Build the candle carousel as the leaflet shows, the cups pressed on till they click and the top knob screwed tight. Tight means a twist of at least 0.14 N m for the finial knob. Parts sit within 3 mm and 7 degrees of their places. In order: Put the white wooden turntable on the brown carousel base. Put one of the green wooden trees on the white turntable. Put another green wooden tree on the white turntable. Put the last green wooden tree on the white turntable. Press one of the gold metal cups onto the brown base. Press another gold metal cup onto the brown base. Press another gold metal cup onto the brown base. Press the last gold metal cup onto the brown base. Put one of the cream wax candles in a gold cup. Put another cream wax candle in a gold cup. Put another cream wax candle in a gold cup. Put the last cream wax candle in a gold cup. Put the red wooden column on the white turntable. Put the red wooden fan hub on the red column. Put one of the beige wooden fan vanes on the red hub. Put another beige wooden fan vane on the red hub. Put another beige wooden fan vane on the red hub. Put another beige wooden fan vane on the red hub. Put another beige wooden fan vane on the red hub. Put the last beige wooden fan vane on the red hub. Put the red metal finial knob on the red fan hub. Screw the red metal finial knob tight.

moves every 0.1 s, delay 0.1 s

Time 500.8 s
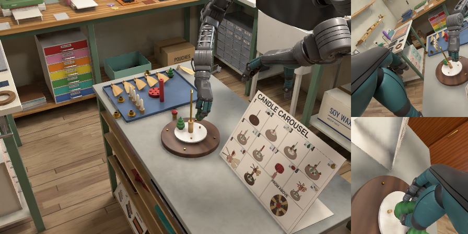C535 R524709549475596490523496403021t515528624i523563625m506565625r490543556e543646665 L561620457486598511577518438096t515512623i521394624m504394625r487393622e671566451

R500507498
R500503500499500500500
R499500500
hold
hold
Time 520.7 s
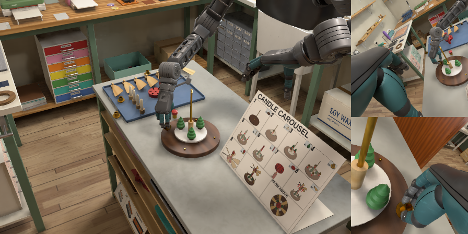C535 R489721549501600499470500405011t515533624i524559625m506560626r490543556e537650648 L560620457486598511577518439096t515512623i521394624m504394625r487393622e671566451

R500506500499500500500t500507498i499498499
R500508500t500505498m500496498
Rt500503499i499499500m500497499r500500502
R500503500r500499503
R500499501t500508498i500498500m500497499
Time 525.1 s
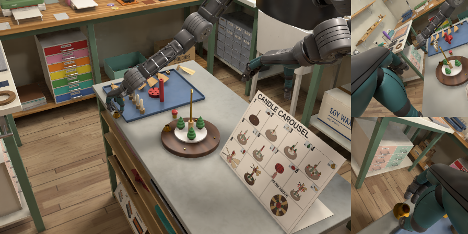C535 R430727582496600502416496554034t515522624i524571625m506572625r490540566e522641614 L561620457486598511577518438096t515512623i521394624m504394625r487393622e671566451

R500504500t501502500i500498500m500499500
Rt501507499i499497499m500497499r500500499
Rt500502500i500498500m500498500r500500501
Rt500506499i500494499m500495499r500500499
Rt501509498i500493499m500494499r500500497
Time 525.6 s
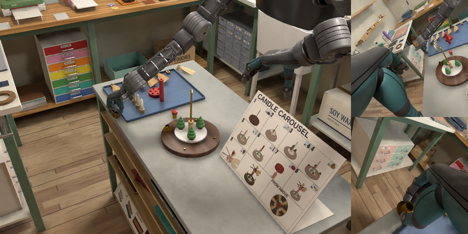C535 R430729582496600502416496554018t515531624i523564625m506564625r490540565e521639612 L561620457486598511577518438096t515512623i521394624m504394625r487393622e671566451

R500499500t500501500i500499500m500499500r499500500
R500494500t500506498i499499499m500498499r499500500
R501487500t501511497i499496499m500495498r500501498
R508476498t501513496i499495498m499494497r501500497
R518468497500499500500i499494498r501500497
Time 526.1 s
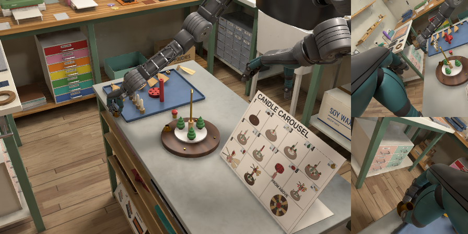C535 R430727582496600502416496554013t515534624i523561625m506562625r489540564e522641614 L560620457486598511577518439096t515512623i521394624m504394625r487393622e671566451

R535470495500498500500i499494498m499493497r500500497
R550476493500497500500m500493498
R559483491500495500500r500500497e537521531
R561485490500495500500e535516528
R561487490500495499500r500501497
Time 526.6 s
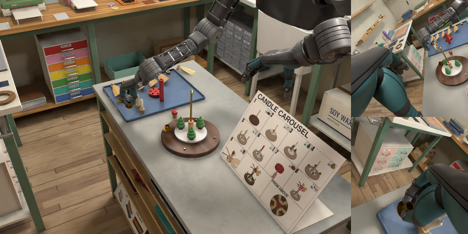C535 R449713579496600502413495550011t515535624i523560625m506562625r490541559e538652629 L561620457486598511577518439096t515512623i521394624m504394625r487393622e671566451

R562488489500494499500
R562488489500494500500
R563487490500495500500r500501499
R563487489500495499500e529504514
R562487489501495499500
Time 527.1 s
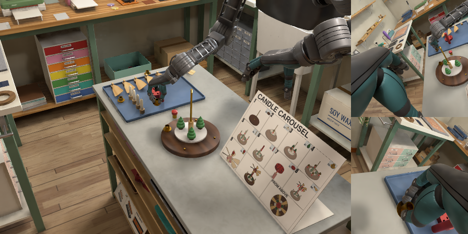C535 R481706573495600501409495541011t515534624i523560625m506561625r490542556e556658640 L561620457486598511577518438096t515512623i521394624m504394625r487393622e671566451

R561489489501494500500
R561494489500494500500
R556508491500495499500
R547523493500497499500e520500506
R532532495500498500500
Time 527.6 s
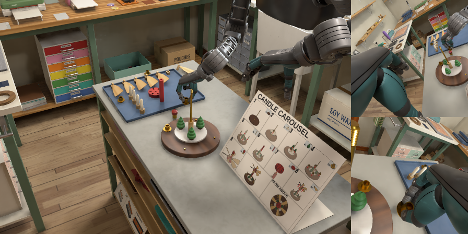C535 R512703568495600501405495532011t515534624i523560625m506561625r490542556e571658645 L561620457486598511577518438096t515512623i521394624m504394625r487393622e671566451

R517533498
R506526499500499500500
R502517500
R500508500
hold
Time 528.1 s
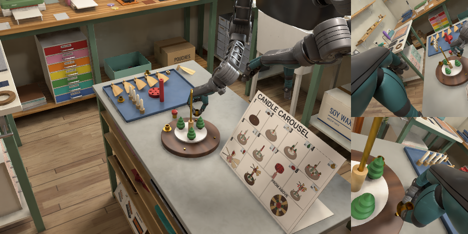C535 R521717566495600501405495530011t515534624i523560625m506561625r490542556e574658646 L561620457486598511577518438096t515512623i521394624m504394625r487393622e671566451

Rt500512496m500493497r500501500
hold
hold
R499503500501500500500
R498507500502500499500
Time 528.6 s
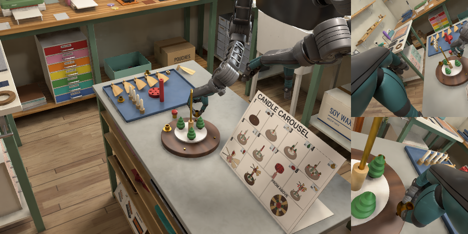C535 R521717566495600501405495530011t515534624i523560625m506562625r490543556e574658645 L561620457486598511577518438096t515512623i521394624m504394625r487393622e671566451

R498507499502500499500
R498505499502500500500
R499503500
hold
hold
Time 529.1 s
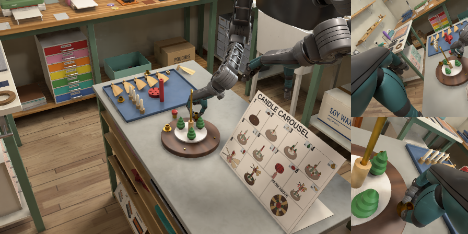C535 R521720566496600504405495530011t515534624i523560625m506562625r490543556e574659643 L561620457486598511577518439096t515512623i521394624m504394625r487393622e671566451

R500502500
R500504500501500500500
R500506500
R499506499
R499507500
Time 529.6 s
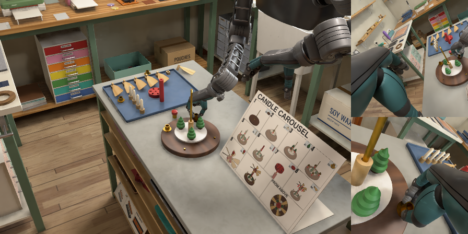C535 R520722566496600505405495530011t515534624i523560625m506562625r490543556e574659643 L560620457486598511577518438096t515512623i521394624m504394625r487393622e671566451

R500508500
R500506500
hold
R500501501i500496499e493500502
R500498501e490499504
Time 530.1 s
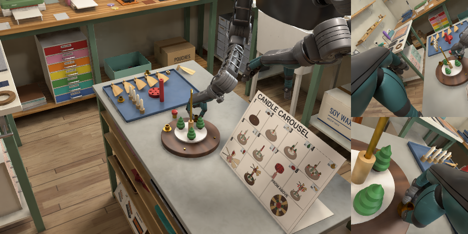C535 R520724566496600505405495530011t514534624i523559624m506561625r490543556e574659642 L561620457486598511577518438096t515512623i521394624m504394625r487393622e671566451

hold
R500498500
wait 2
R500500500t500509497i499497499m500494497
R500501500t500503499i500499500m500498499
Rt500499500i500501500m500501500
R500499500t500497500i500503500m500503500
R500498500t500495500i500505500m500505500
